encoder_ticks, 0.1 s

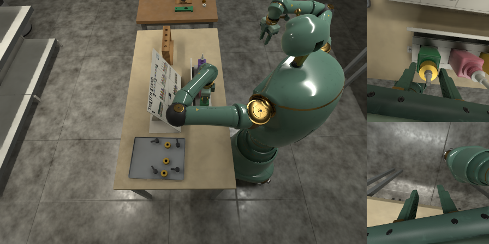R joints 95 74 -71 131 -126 129 -58, 361 -314 223, 0 0 -100, -94 35 0, 40. L joints 114 54 -108 134 122 -96 147, 361 205 150, 0 0 -100, 63 -78 0, 47. Torso joints 301. Base. Camera -18 704 1071, 34 -30 -89, -70 -71 -3
3133,2892,1241,3534,612,3513,1385,40,3348,2659,822,3572,3437,957,3716,47,301,0,0,2048

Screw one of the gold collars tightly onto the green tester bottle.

3133,2892,1241,3534,612,3513,1385,40,3364,2656,804,3571,3437,970,3828,47,301,0,0,2048
